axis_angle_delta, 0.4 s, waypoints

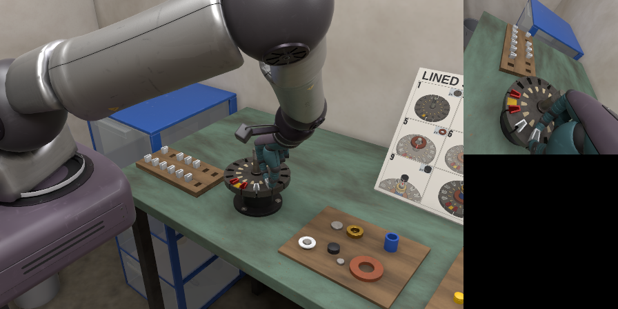R 486 -66 99, 1 1 -100, 47 88 1, 5, tips 15 32 124, 16 59 125, 7 45 63, -10 43 56, -22 42 51. Base. Camera -128 -538 592, 64 60 -48, 66 -75 -6

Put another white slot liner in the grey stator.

position: -0.5 0.5 0.8; rotation: 0.22 0.07 -0.97 1.9; gripper: 1.5; thumb: 0.0 -0.7 0.0; index: -0.1 0.9 0.0; middle: 0.0 0.0 0.2; ring: 0.0 -0.1 0.2; little: 0.0 -0.1 0.1
